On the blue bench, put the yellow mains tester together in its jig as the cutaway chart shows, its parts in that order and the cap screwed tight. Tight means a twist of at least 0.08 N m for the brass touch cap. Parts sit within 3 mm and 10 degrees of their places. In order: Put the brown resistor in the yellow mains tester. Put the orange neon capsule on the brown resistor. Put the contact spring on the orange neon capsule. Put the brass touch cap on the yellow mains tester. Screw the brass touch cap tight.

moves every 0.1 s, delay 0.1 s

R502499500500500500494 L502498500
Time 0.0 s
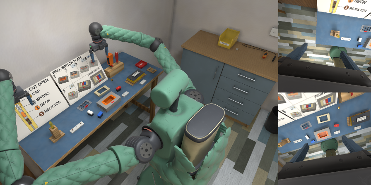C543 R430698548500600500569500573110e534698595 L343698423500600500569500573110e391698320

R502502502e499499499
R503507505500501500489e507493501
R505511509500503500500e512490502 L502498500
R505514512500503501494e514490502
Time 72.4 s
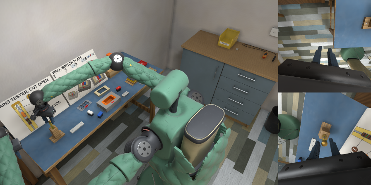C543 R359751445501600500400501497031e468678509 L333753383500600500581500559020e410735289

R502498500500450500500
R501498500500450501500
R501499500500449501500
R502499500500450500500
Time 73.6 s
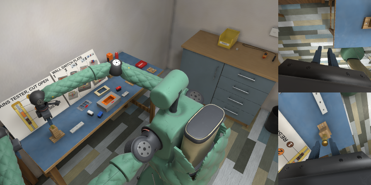C543 R359751445499600500569500427031e464695517 L333753383500600500581500559020e410735289

R502498500500449500500
R502498500500449500500
R502498500500451500500
R502498500500450500500
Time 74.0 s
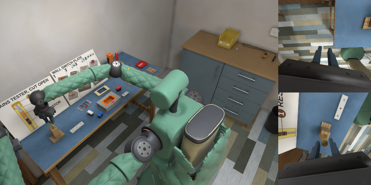C543 R359751445499600500600501496031e463699518 L333754383500600500581500559020e410735289

R502499500500450500500
R502499500500451500500
R501499500500450500500
R501498500500450500500
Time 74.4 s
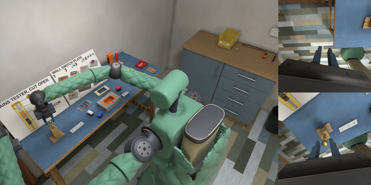C543 R359751445500600500575500567031e463703519 L333753383500600500581500559020e410735289

R502498500500449500500
R502498500500450500500
R502498500500450500500
R502498500500453501500
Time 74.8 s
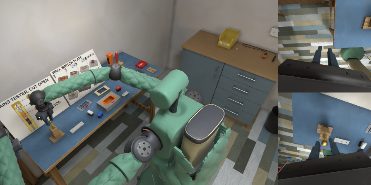C543 R359751445500600499508501600031e462706519 L333753383500600500581500559020e410735289

R501498500500471501500
hold
R502499500
hold
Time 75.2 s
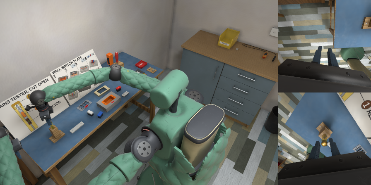C543 R359751445500600499464501593031e462707520 L333753383500600500581500559020e410735289

hold
hold
R502498500500500500494
R502498499
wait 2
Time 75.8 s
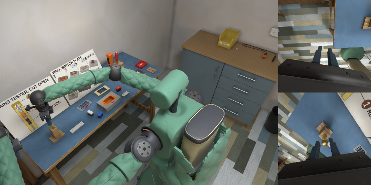C543 R359751445500600499464501593031e462707520 L333753383500600500581500559020e410735289

hold
hold
hold
R502499500500500500494
hold
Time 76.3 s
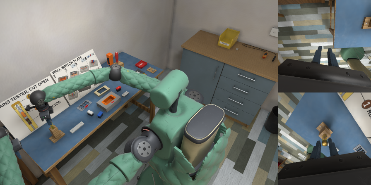C543 R359751445500600499464501593025e462707520 L333753383500600500581500559020e410735289

R502498500500500500494
hold
hold
hold
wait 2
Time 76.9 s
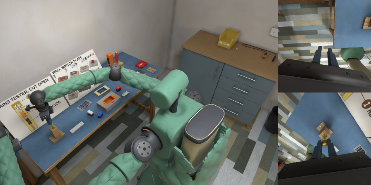C543 R359751445500600499464501593019e462707520 L333753383500600500581500559020e410735289

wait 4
R501499500500508500500
R501499500500516500500
R502499500500523500500
R502499500500528500500
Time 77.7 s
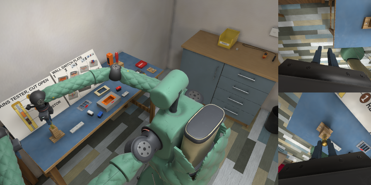C543 R359751445500600499479501598019e462707519 L333753383500600500581500559020e410735289

R502499500500530500500
R501499500500531500500e497497490
R501499500500531500500
R502499500500530500500
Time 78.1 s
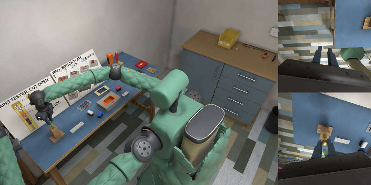C543 R359751445500600499525501597019e462705519 L333753383500600500581500559020e410735289

R502499500500530501500
R501499500500531501500
R501499500500530500500
R502499500500530500500
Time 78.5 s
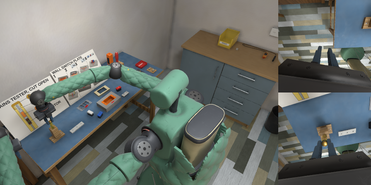C543 R359751445499600500566501575019e463703519 L333753383500600500581500559020e410735289

R502498500500530500500
R502498500500530500500
R502499500500530500500
R502499500500528500500
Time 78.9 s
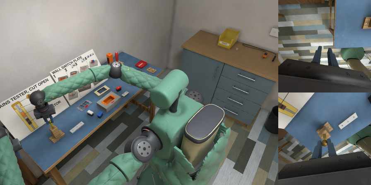C543 R359751445499600500592501538019e463701519 L333754383500600500581500559020e410735289

R502499500500517500500
R502499500500506500500
hold
hold
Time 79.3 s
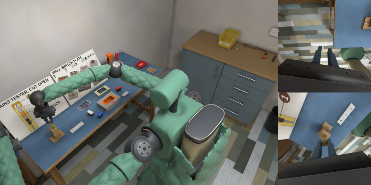C543 R359751445499600500598501517019e463700519 L333753383500600500581500559020e410735289

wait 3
R501499500500508500500
R501499500500516500500
R502499500500523500500
R502499500500528500500
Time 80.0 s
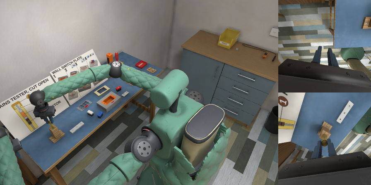C543 R359751445500600500600500506019e463699518 L333753383500600500581500559020e410735289

R501499500500530500500
R501499500500530501500
R502499500500530501500
R502499500500530500500
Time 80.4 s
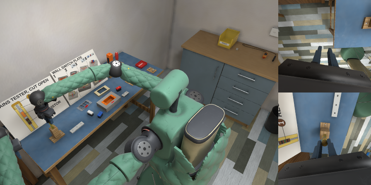C543 R359751445499600500592501462019e463697518 L333753383500600500581500559020e410735289

R502499500500530500500
R502499500500530500500
R502499500500530500500
R502499500500531500500
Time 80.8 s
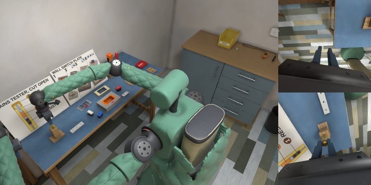C543 R359751445500600501566501425019e464695517 L333754383500600500581500559020e410735289

R502499500500531500500
R502499500500530500500
R502499500500529500500
R501499499500528500500
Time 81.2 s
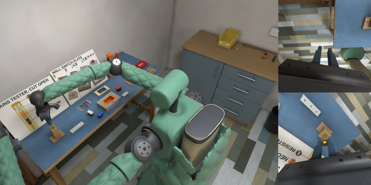C543 R359751445500600501525501403019e464693517 L333753383500600500581500559020e410735289

R501499499500518500500
hold
hold
hold
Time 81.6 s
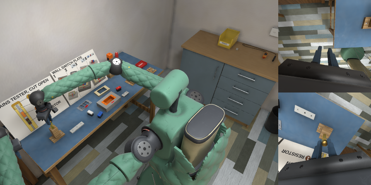C543 R359751444500600501498501400019e465691516 L333753383500600500581500559020e410735289

hold
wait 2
R502499500500508501500
R502499500500517501500
R502498500499525500500
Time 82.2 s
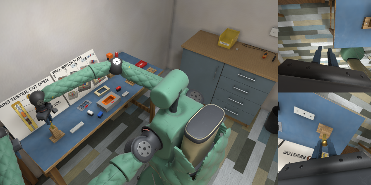C543 R359751444500600501490501400019e465691516 L333753383500600500581500559020e410735289

R502498500500530500500e497498488
R502498500500532500500
R502499500500533501500
R502499500500533500500
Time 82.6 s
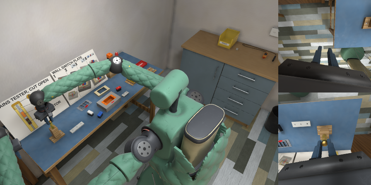C543 R359751444500600501448501415019e466687514 L333754383500600500581500559020e410735289

R502499500500533500500
R501499500500533500500
R502499500500533500500
R502499500500533500500
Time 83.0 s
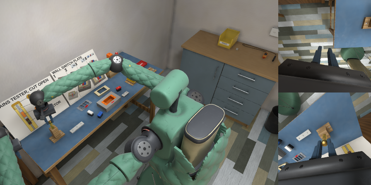C543 R359751444500600501413501451019e466684513 L333753383500600500581500559020e410735289

R502499500500532501500
R502499500500532500500
R502499500499533500500
R502499500500534500500
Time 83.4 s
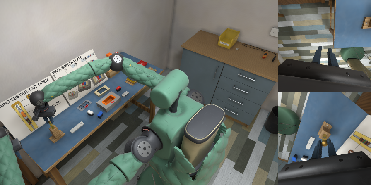C543 R359751444500600500400500499019e467680511 L333753383500600500581500559020e410735289

R502499500500533500500
R502499500500532500500
R502499500500531500500
R502499500500519500500
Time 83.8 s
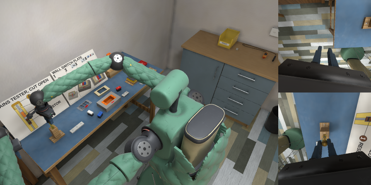C543 R359751445500600500412500547019e468676508 L333753383500600500581500559020e410735289

hold
hold
hold
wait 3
R502499500500500500515
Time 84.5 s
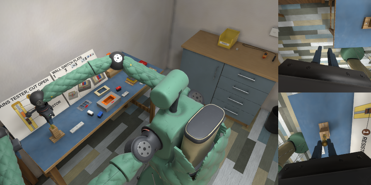C543 R359751445500600500418500557019e469674507 L333753383500600500581500559020e410735289

R502499500500500500513
hold
R501498500
hold
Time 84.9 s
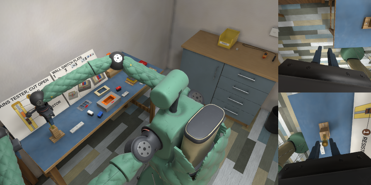C543 R359751445500600500418500557032e469674507 L333754383500600500581500559020e410735289

hold
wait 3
R502497501500493500500
R501496501500482500500
R501496500500467500500
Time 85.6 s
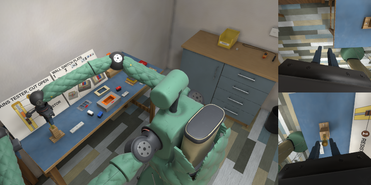C543 R359751445501600500414500550032e469675507 L333753383500600500581500559020e410735289

R502498500500455500500
R502499500500449500500
R502498500500449500500
R502498500500448500500
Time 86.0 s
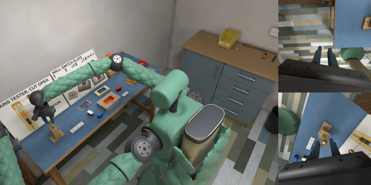C543 R359751444501600500401501485032e467680511 L333753383500600500581500559020e410735289

R502498500500448500500e492519498
R502498500500447500500
R502498500500448500500
R502499500500447500500
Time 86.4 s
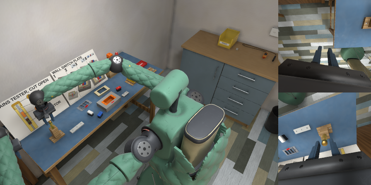C543 R359750444500600501442501419032e466685514 L333753383500600500581500559020e410735289

R501499500500448500500
R501499500500448500500
R501498500500449500500
R502499500500448500500
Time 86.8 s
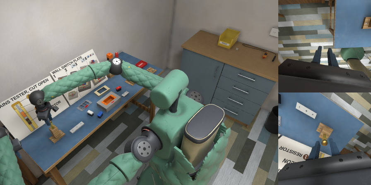C543 R359750445500600501516501401032e465691516 L333754383500600500581500559020e410735289

R502498500500447500500
R502498500500448500500
R501498500500447500500
R502499500500449500500
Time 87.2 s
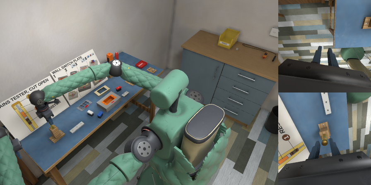C543 R359750444499600501582501443032e464696517 L333753383500600500581500559020e410735289

R502499500500449500500
R502498500500449500500
R502498500500449500500
R502499500500449500500
